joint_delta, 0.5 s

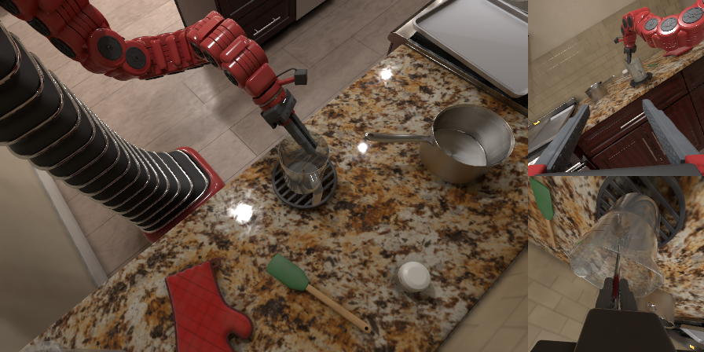R joints 66 10 -28 30 -61 -30 140, 366 -682 1077, 15 -67 -73, 82 49 -29, 10. L joints 39 18 -22 7 -119 35 -115, 591 -87 1125, -20 -98 -7, -89 21 -41, 80. Torso joints 784. Camera 101 -927 1680, 20 39 -90, 76 -65 -11

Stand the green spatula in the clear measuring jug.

R505501499499502498501515
